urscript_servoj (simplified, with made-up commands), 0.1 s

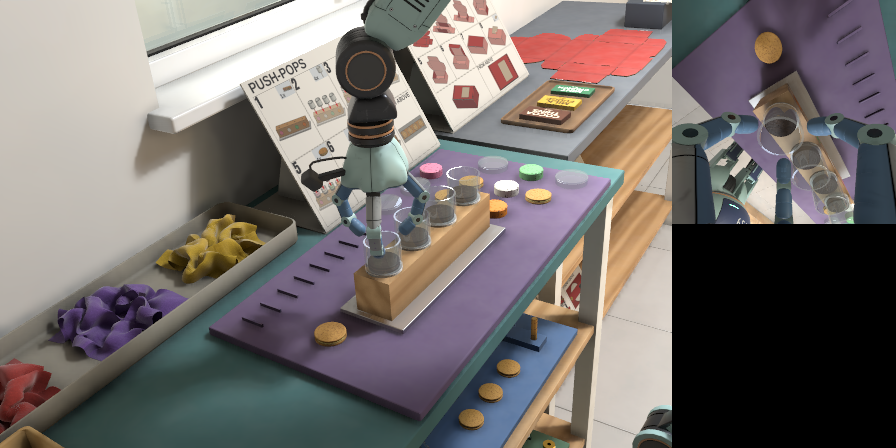R joints -31 30 103 -6 41 98, 412 260 132, -1 0 -100, 47 -88 0, 58, tips 0 -39 139, 31 18 137, -31 18 137. Torso joints 280. Base. Camera -99 985 651, 55 -68 -48, -81 -58 -10
servoj([-0.5471, 0.5314, 1.7893, -0.1044, 0.7157, 1.7027])
rq_move(150)
set_thumb([0.000, -0.039, 0.139])
set_index([0.031, 0.018, 0.137])
set_middle([-0.031, 0.018, 0.137])
set_torso([0.280])
set_base([0.000, 0.000, 0.0000])

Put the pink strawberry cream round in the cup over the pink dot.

servoj([-0.5361, 0.4972, 1.7937, -0.1115, 0.7416, 1.6776])
rq_move(155)
set_thumb([0.000, -0.036, 0.136])
set_middle([-0.032, 0.018, 0.138])
